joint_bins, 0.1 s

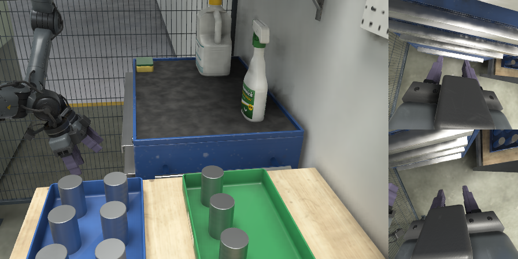R joints -21 20 -68 103 56 -58 15, 135 -61 821, 25 0 -97, 0 -100 0, 45. L joints -5 33 -94 83 61 -34 50, 169 173 755, 64 0 -77, 1 -100 0, 49. Torso joints 608. Camera 337 -972 1430, 14 87 -48, 99 -15 2

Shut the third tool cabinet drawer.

128 128 128 128 128 128 128 121 128 129 128 130 128 126 127 205 128
